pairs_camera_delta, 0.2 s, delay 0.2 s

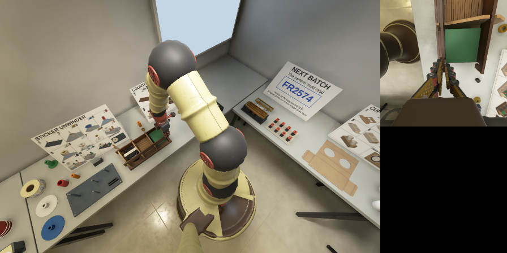R -165 52 960, 0 51 86, -64 -66 39, 5. Camera 973, 0 -51 -86

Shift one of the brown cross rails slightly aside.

position x=-18 y=+14 z=-7 rotation rx=-0.4 ry=-0.3 rz=+0.0 grip=-5
